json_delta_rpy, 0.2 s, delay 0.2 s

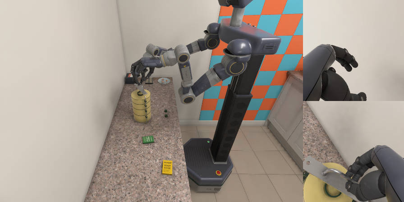R 605 27 321, 0 0 -100, 88 47 0, 2, tips 15 38 124, 24 55 125, 6 55 125, -10 43 56, -22 42 51. L 571 260 495, 54 2 -84, -84 -1 -54, 51, tips 15 -14 124, 24 -79 125, 7 -80 125, -10 -40 66, -21 -39 60. Base. Camera 474 1012 872, 4 -81 -58, -100 -3 -3

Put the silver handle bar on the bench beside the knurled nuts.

{"right": {"grip": 0.00}, "left": {"position": {"x": 1.5, "y": -8.5, "z": -2.7}, "rotation": {"roll": 1.4, "pitch": 1.2, "yaw": -1.7}}}
